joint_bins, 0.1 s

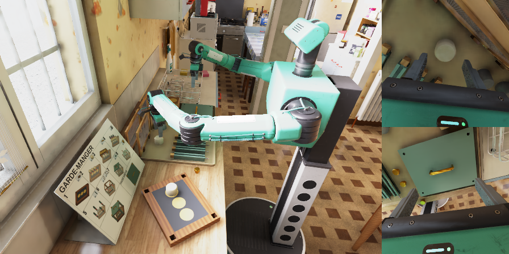R joints 70 53 -50 105 -96 115 -134, 562 -334 250, 0 0 -100, 0 -100 0, 110. L joints 82 9 -90 63 -96 86 -91, 701 7 86, -1 0 -100, 57 -82 -1, 68. Torso joints 730. Base. Camera 371 1026 837, 12 -82 -56, -98 -17 4

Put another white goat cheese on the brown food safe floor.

128 128 128 128 128 128 128 255 125 129 127 129 126 124 127 158 128 128 128 128
